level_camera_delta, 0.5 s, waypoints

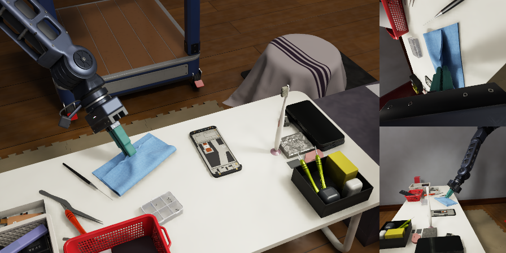R -142 687 675, 53 70 -47, -53 71 47, 3. Camera 716, 0 67 74, 100 1 0

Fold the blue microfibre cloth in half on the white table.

R480505518500500500497
